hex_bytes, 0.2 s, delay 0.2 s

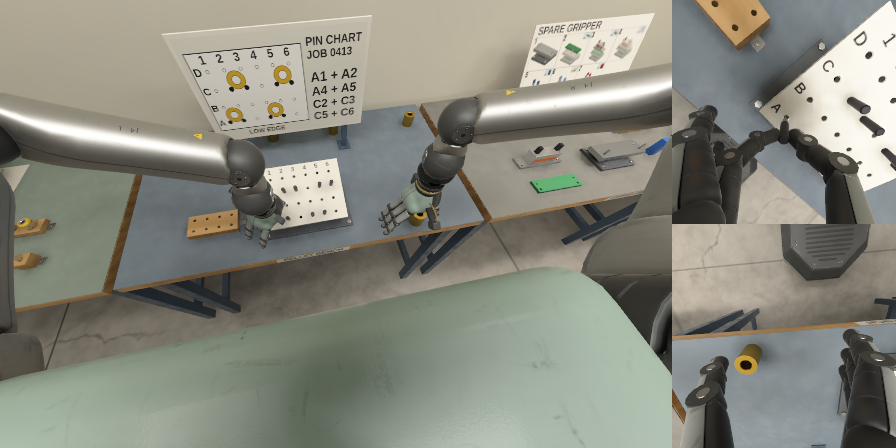R 210 567 329, 0 100 0, -98 0 -20, 126, tips 0 -75 145, 23 74 147, 0 74 147, -23 74 147. L -182 577 338, -10 94 33, 56 -22 80, 6, tips 0 13 144, 23 -81 144, 0 -11 146, -23 -79 145. Base. Camera 1511, 0 87 49, 100 0 0

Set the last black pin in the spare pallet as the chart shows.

8008008008008008000008008008008008008008008008008008008007F88108367ED810800FFF800800800800800800800800800800800800800800800
